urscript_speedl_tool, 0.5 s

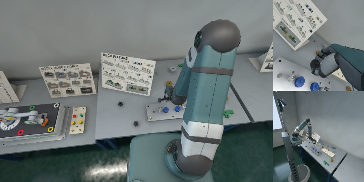R 208 774 435, 1 100 3, 11 -3 99, 31, tips 16 24 124, 23 70 125, 6 70 125. Base. Head 2 58. Camera 947, 0 85 53, 100 0 0

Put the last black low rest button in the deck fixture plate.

speedl(in_tool([0.111, -0.093, 0.149, 0.01, 0.01, -0.32]), a=5)
rq_move(211)
set_thumb([0.000, 0.000, 0.000])
set_index([0.000, 0.000, 0.000])
set_middle([0.000, 0.000, 0.000])
set_base([0.000, 0.000, 0.000])
set_head([0.00, 0.00])
